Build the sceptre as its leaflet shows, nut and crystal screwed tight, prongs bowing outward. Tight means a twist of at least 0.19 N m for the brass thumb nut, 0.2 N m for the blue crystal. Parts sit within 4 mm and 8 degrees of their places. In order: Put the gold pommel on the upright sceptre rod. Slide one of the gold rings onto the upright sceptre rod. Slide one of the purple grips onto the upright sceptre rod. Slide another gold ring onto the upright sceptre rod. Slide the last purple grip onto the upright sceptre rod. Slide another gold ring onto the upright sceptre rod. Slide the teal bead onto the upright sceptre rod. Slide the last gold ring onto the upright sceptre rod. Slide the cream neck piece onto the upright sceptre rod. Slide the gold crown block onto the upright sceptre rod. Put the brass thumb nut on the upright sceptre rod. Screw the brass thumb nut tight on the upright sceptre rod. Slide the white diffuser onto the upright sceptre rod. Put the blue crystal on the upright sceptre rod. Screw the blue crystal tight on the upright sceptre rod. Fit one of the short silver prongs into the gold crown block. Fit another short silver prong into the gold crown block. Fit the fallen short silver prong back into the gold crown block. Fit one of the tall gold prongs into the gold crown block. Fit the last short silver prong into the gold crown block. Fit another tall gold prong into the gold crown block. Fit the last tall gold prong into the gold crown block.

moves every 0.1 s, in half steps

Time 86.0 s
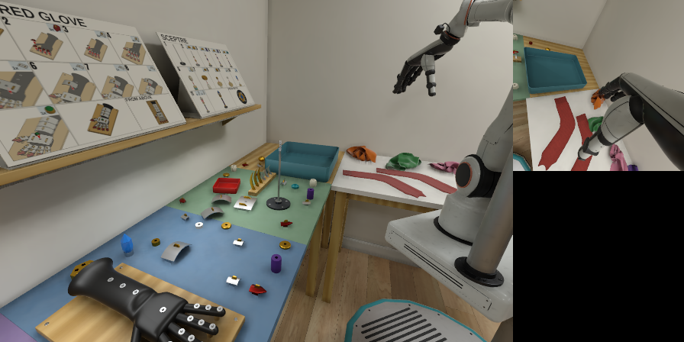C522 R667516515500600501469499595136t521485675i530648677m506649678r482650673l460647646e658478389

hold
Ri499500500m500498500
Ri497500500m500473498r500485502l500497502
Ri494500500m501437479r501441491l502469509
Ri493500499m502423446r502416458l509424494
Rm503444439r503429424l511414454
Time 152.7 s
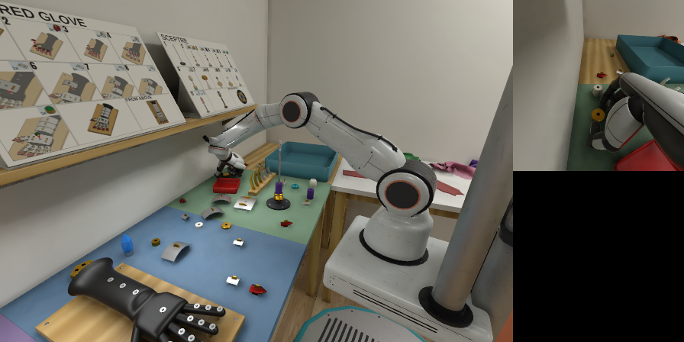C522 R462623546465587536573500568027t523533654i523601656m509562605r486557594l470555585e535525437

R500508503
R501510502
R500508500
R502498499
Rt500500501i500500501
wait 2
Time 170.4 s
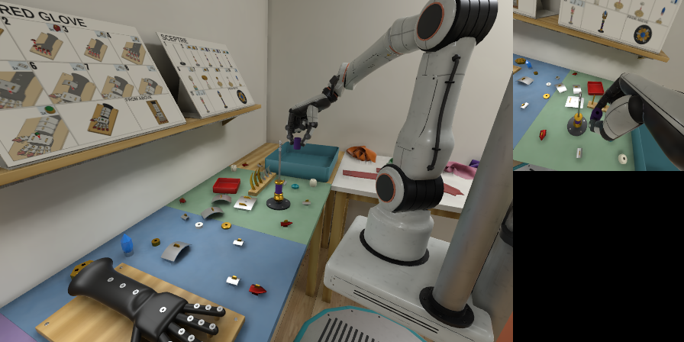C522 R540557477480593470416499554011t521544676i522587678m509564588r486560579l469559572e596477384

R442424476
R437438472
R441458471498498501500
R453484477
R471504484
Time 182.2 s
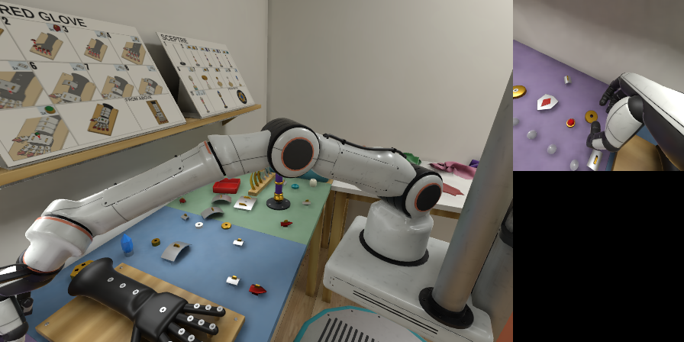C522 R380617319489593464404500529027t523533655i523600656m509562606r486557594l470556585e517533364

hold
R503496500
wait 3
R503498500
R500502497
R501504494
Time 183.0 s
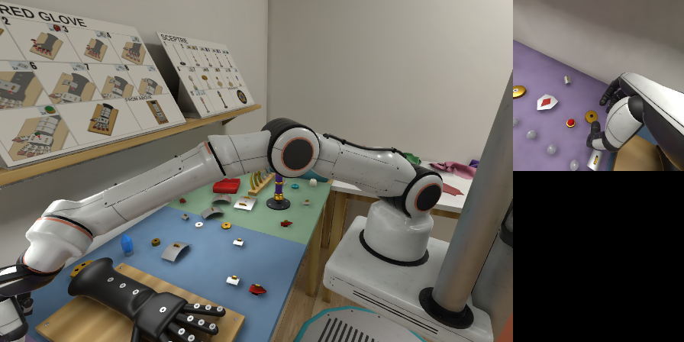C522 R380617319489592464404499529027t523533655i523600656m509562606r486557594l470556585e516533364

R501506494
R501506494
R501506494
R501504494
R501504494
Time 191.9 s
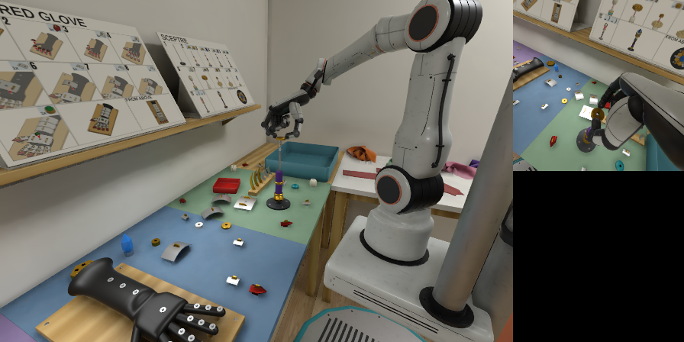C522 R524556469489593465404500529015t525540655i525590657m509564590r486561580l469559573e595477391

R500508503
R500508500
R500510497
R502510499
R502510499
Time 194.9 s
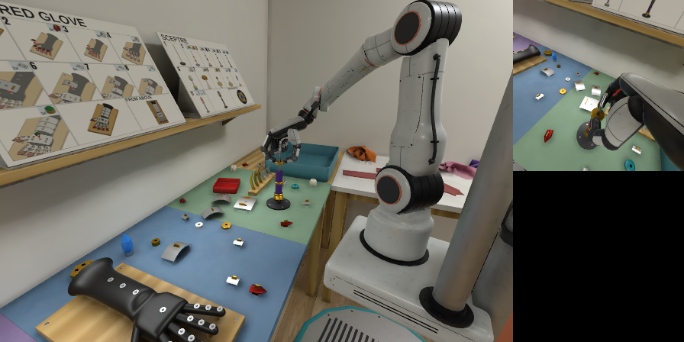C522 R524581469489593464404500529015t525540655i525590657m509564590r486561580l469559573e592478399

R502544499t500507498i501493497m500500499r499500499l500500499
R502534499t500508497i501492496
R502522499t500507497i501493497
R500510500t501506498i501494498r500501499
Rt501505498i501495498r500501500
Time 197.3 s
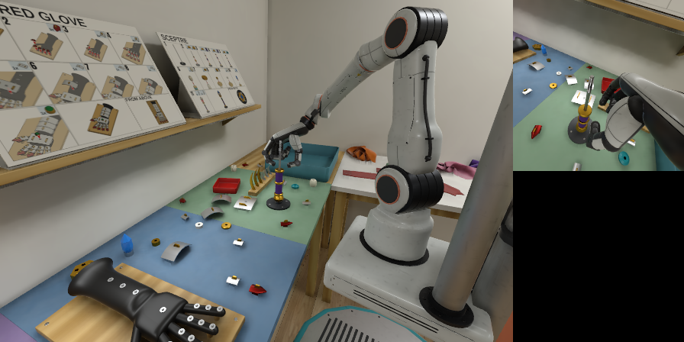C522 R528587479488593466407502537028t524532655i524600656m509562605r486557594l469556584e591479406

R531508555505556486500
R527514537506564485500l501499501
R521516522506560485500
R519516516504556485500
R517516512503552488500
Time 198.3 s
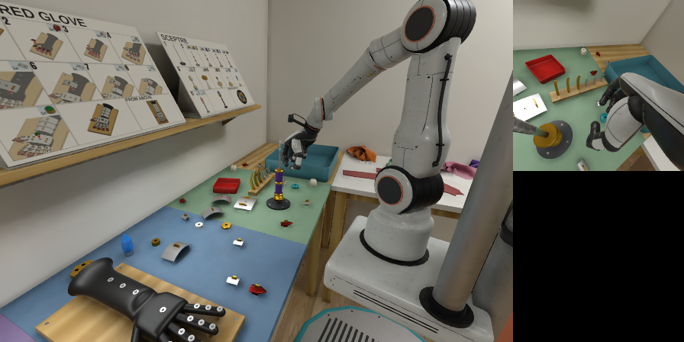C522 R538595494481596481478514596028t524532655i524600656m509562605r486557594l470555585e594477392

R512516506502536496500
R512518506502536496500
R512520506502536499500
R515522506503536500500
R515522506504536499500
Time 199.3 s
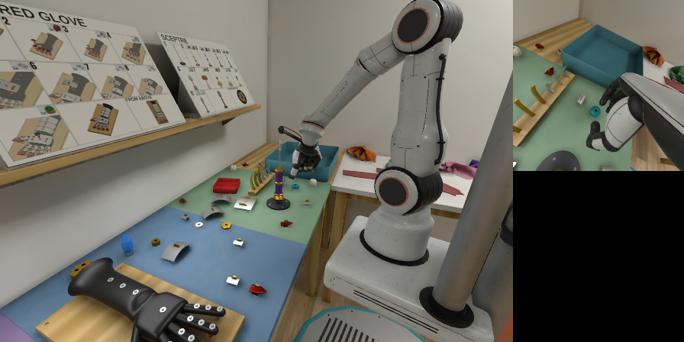C522 R545607499472596504544509589028t524532655i524600656m509562605r486557594l470555585e591477396

R516532505512540503500
R516538505514544502500
R518538507515544504500
R515532506514538502500
R511524504511528502500
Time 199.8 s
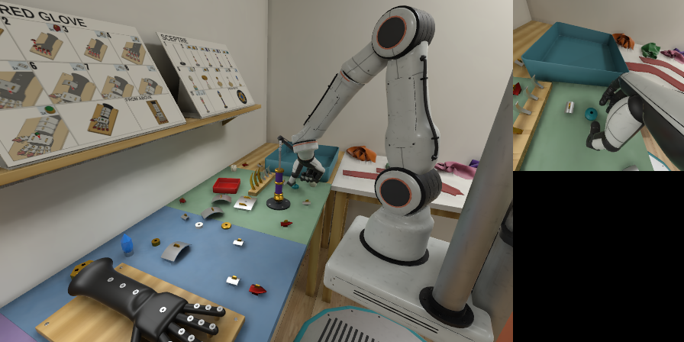C522 R550616502474593525574502567028t524532655i524600656m509562605r486557594l470555585e583480405

R506512501507516500500
hold
hold
R500500500
hold
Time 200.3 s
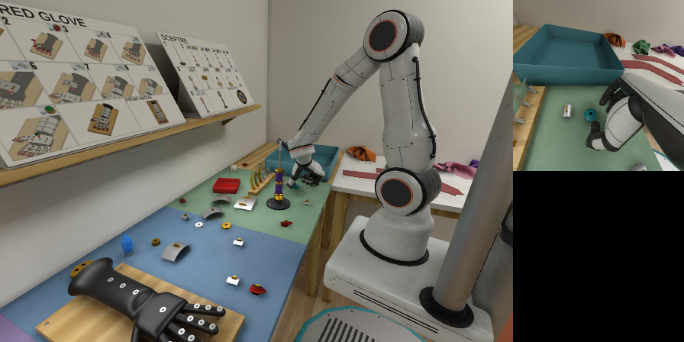C522 R550618503477593530579500562028t524532655i524600656m509562605r486557594l470555585e580481408

R498502501
R496502505
R496504508
R496504508
R496506505
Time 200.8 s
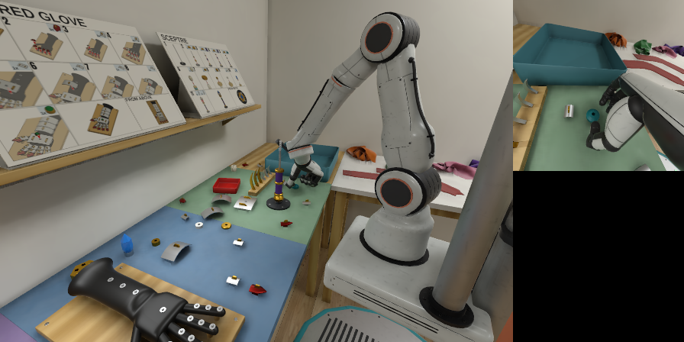C522 R549619504477593530579500562028t524532655i524600656m509562605r486557594l470555585e579481409

R496506505
R496504505
R496504505
R498506504
R498508504
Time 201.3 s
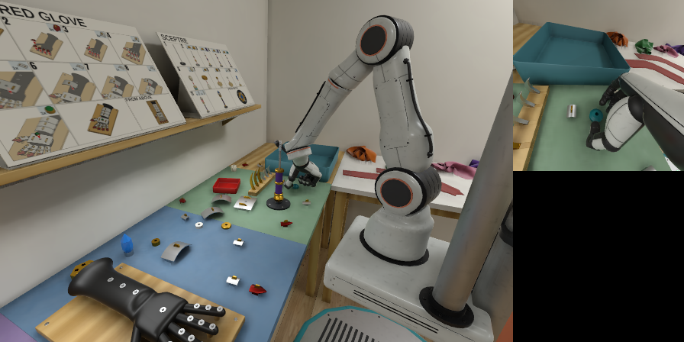C522 R548621506477593530579500562028t524532655i524600656m509562605r486557594l470555585e577482412

R498508504
R497508502
R498508501
R498508501
R501508502
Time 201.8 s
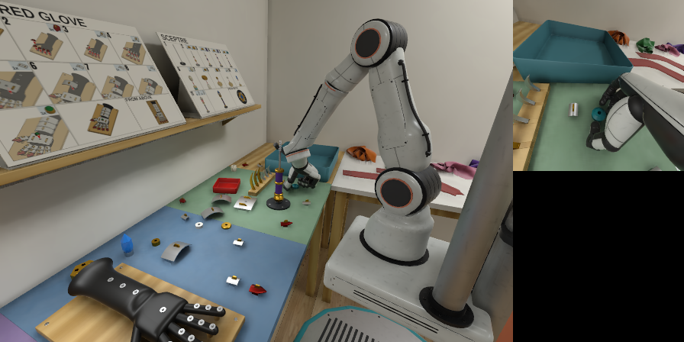C522 R547624507477593530579500562028t524532655i524600656m509562605r486557594l470555585e576484414

R501508502
R500510500
R502498499
Rt499500500
hold
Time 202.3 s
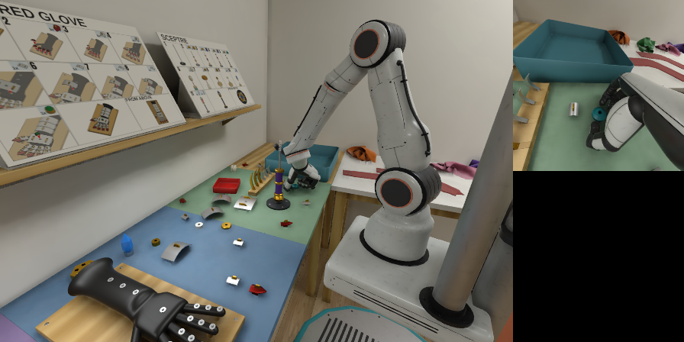C522 R548624507477593530579500562028t524532655i524600656m509562605r486557594l470555585e575484415

R500500500
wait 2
R500502500t501504500i500498500
R502506499t501507500i500495500
R500506497
R500506497i500496500
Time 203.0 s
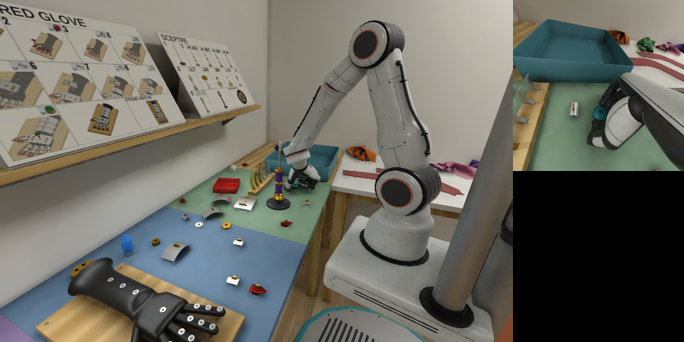C522 R547625507477592530579500562020t524538654i524597656m509562605r486557594l470555585e575484415

Ri500496501
Ri500496501
Rt500502501i500496501
Rt500499500i500499500
Rt499501499i500498499m500500498r500500498l500501498
Rt500504498i501496498m500499495r500500496l501500496
Rr500500496l501501496
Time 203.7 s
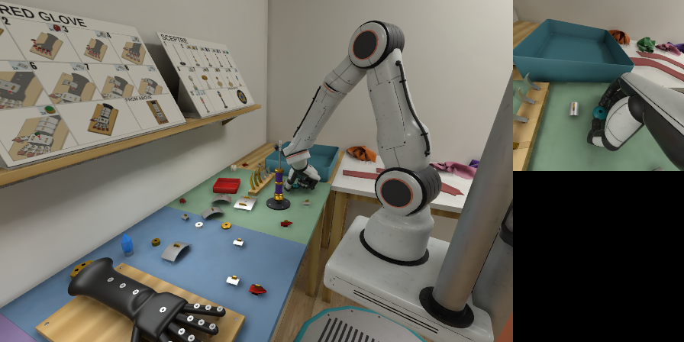C522 R547625507477593530579500562017t524539653i524593655m509562603r486557592l470556583e575484415

Rt500505499i501495499m500500495r500500496l501501496
R502498499497498500500m500500495r500500496l501501496
R499474496497494500500r500500496
R497444492497486500500m500500496r500501496l500501497
R494418482496470498500t500504499i500497499m500500496r500501496l500501497
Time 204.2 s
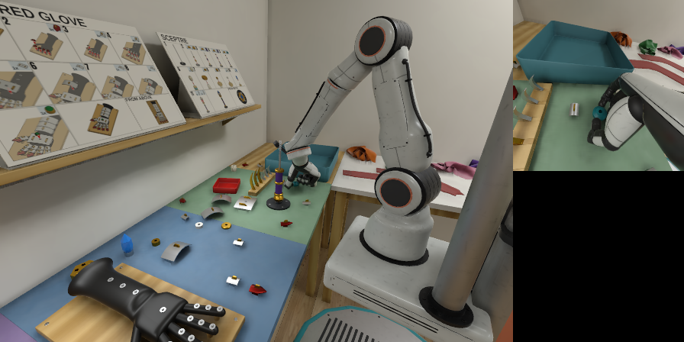C522 R547619506475593527575501566016t524540654i525592656m509562596r486557586l470557577e579482410

R491406474493458498500t500503500m500500496r500501496l500501497
R490410473492456499500i500498500m500501497r499501497l500501498
R488420474493460498500i501497499m500502498r499502498
R489430478494462499500t501505499i501496499m500502498l500501499
R488438481494464499500i501495498r500502498l500501499
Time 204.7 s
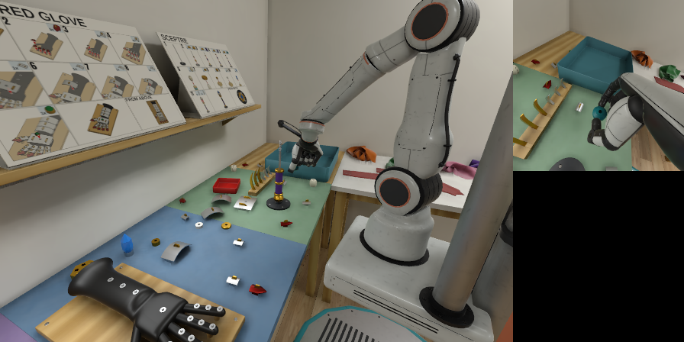C522 R543597498470595512546503589017t524540654i525592656m509563591r486559582l469559574e595477388

R490446483496466498500t501505498m500500498r500502498l500501498
R490446483497466500500m500500499
R492450483498468501500t501506498i501494498
R492454486498468501500
R492456486497468502500
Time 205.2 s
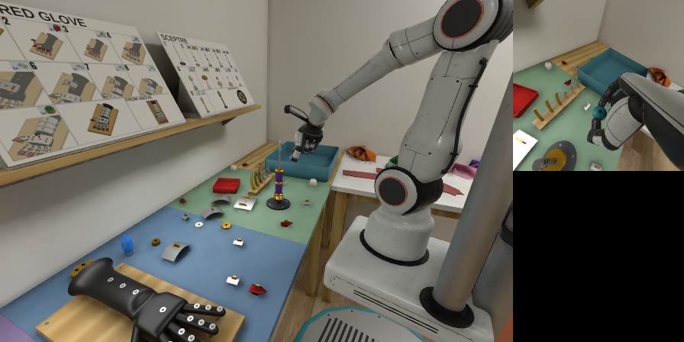C522 R541583493470595501517504598016t525540654i525592656m509564589r486561580l469560572e601478376

R491458484497468502500
R491456484500468503500
R491456484500466503500
R488454481498464504500
R486450481499460506500
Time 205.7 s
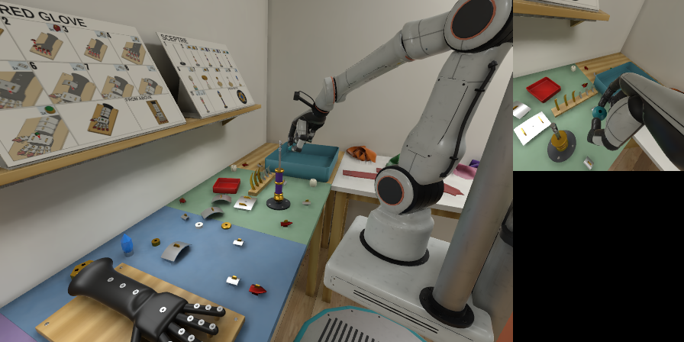C522 R538572488470595491485505599016t525540654i525592656m509564589r486561580l469560572e602478370

R484448479499456506500
R481444474498452507500
R477442470498446507500
R471442461499438508500
R464450455497436510500
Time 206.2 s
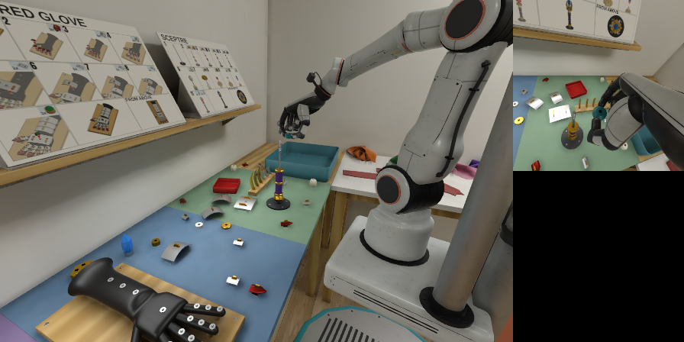C522 R533557479474594479441502581016t525540654i525592656m509564589r486561580l469560572e600478372

R456468451496442508500
R457488452495450506500
R471512467495468504500
R484522482497484502500
R494516492497494502500
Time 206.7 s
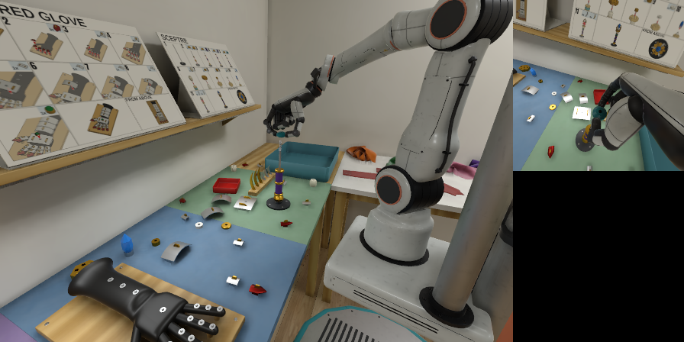C522 R524555469481593469415500553016t525540654i525592656m509564589r486561580l469560572e599477379

Rt500505499i500495498m500500499
Rt500504499
Rt500502500i500497500m500500501l501499501
Ri500497499m500499503r500499502l501499502
R502502499m500499504r500499503l501499503
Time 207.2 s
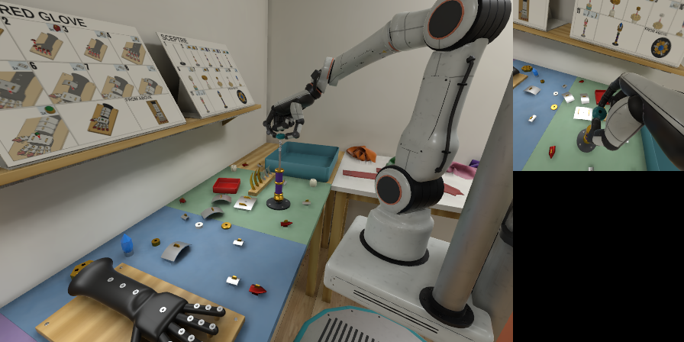C522 R524555469480593468415500553017t525540655i524592657m509563590r486561580l469559573e598477380

R500504497m500499504r500499503l501499503
R499506498
R499506498
R502508499
R502510499
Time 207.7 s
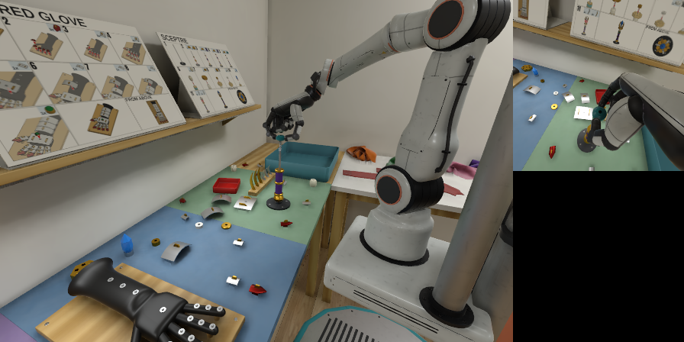C522 R524557468480593468415500553016t525539655i524592656m509562594r486560583l470558576e598477380

R500510500
R500510500
R500508500
R502508499
R502510499
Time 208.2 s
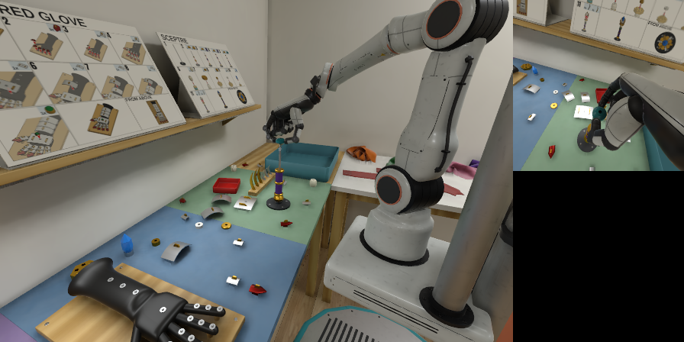C522 R524560468480593468415500553016t525539655i524592656m509562594r486560584l470558576e598477381

R500510500
R500510500
R502510499
R502510499
R500508500
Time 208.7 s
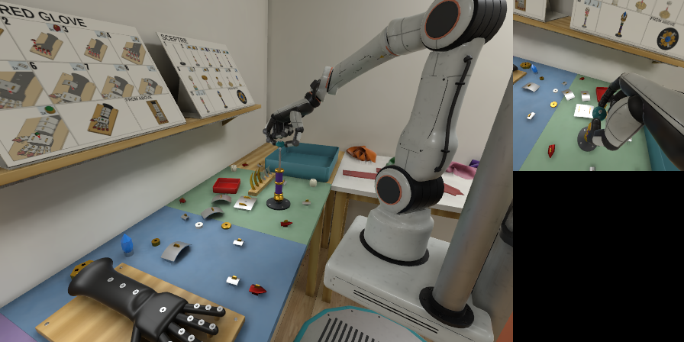C522 R524563468480593468415500553016t525539655i524592656m509562594r486560584l470558576e598477382

R500508500
R500510500
R502510499
R502510499
R500508500
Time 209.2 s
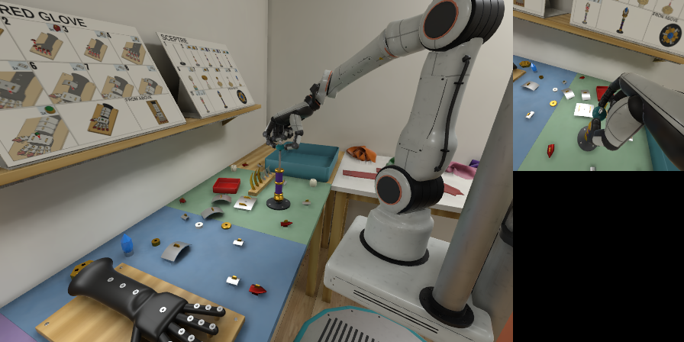C522 R524566468480593468415500553016t525539655i524592656m509562594r486560584l470558576e597477382

R500508500
R502510499
R502510499
R500508500
R500508500
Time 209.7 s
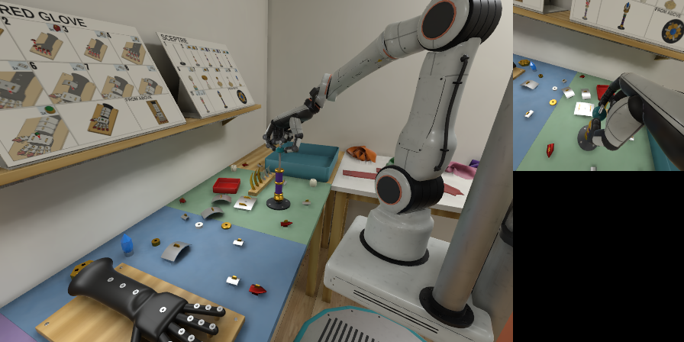C522 R524569468480593468415500553016t525539655i524592656m509562594r486560584l470558576e597477383

hold
hold
hold
R502516499
R502534499
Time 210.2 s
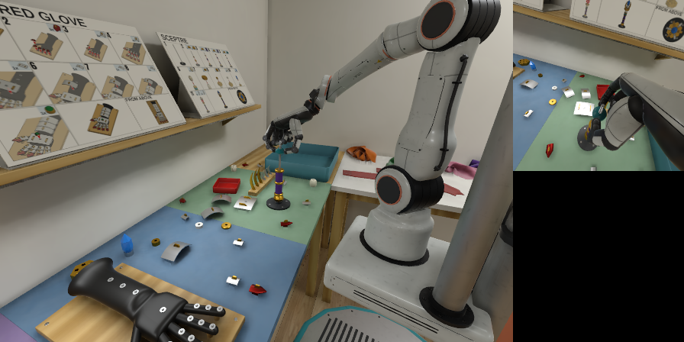C522 R524570468480593468415500553016t525539655i524592656m509562594r486560584l470558576e597477384

R500548500
R500552500t500504498
R500546500t500505498m500500499
R502540499i501496499m500501498r500501498l500501498
R502528499t501505498i501495498m500501497r499501497
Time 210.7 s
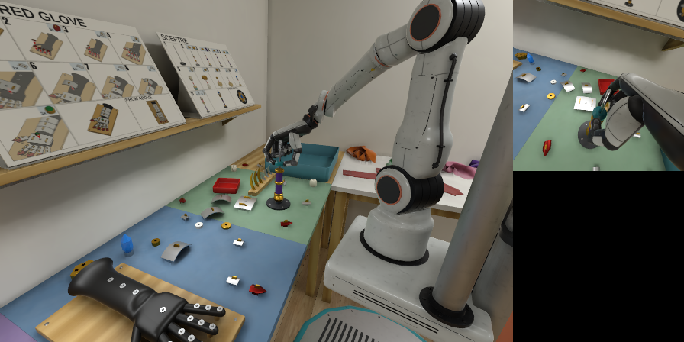C522 R524583468480593468415500552016t524540654i524592656m509563593r486560583l469558575e595477390

R502518499t501506498i501494498m500501497l500501497
R500508500t500504499i500496499r500501498
Rt500502499i500497499m500500501r501500500l501500500
Rm500499502r500499502l501499502
Rm500499503l501499503
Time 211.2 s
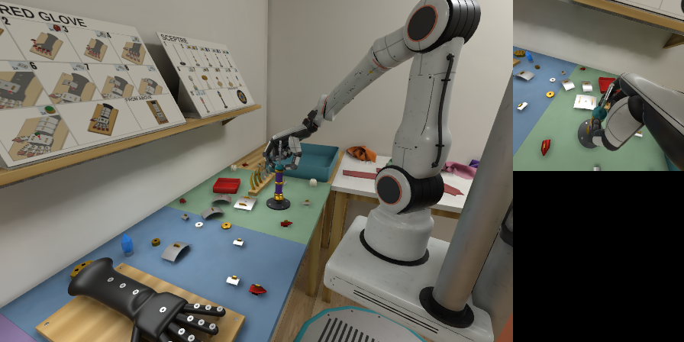C522 R524586468480593468415500553017t525540654i524592656m509563592r486560581l469559574e595477391

Rt500502500i500498500l501499502
Rt500501500i500499500m500500499r500501499l500500499
Rt500499500i500501500m500501498r501501498l500501498
Rt500499500i500501500
Rt500498500i500502500r500500499
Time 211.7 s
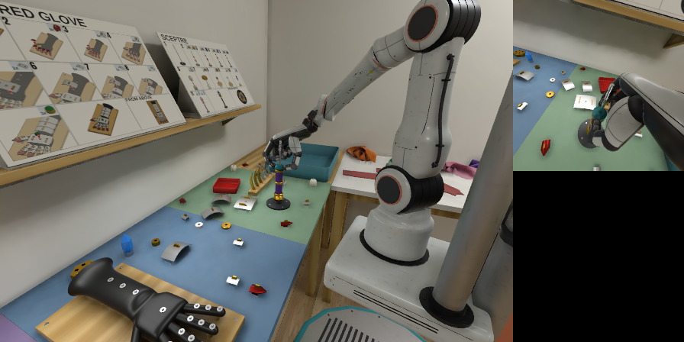C522 R524586468480593468415500553019t524538654i524593657m509564591r487560581l469559573e595477391

Rt500497500i500503500
Rt499494500i499506500m500499502r500499502l500499502
Rt499496500i499506500m500499507r500499503l501497504
Rm500500508r500498509l500499503
Rm500500509l502497505
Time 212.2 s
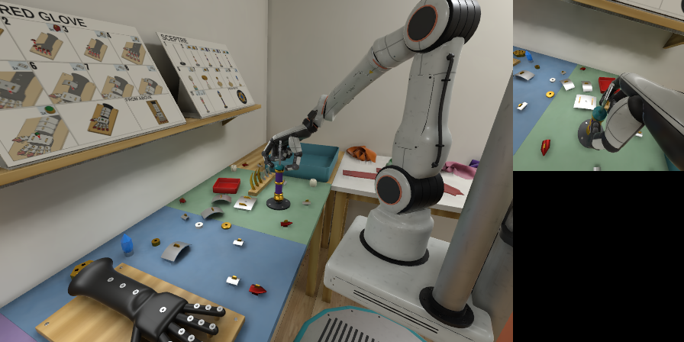C522 R524586468480593468415500553026t524533654i523600657m509562596r486559584l469557576e595477391

R502498503m500499507r499500505l501499507
R514494525r499500503
R518490551499500498500m500500503r500500503l500501504
R501486574497502492500l500500502
R474486582496506485500r500499502
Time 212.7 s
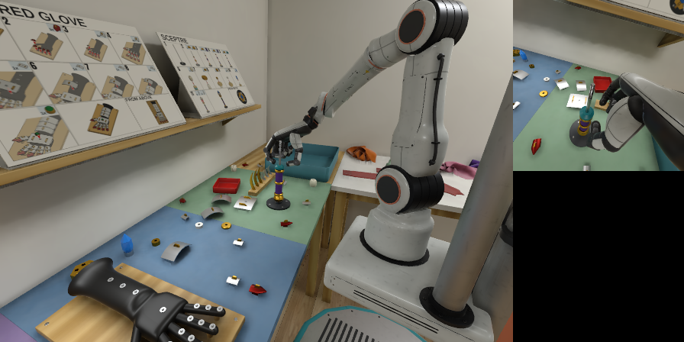C522 R526584478482593467415502553027t523533654i523601657m509562605r486558593l470556584e593478398

R438492564496514481500
R412498533497522480500
R407506502501530484500
R416512478503536488500
R433518463506538491500
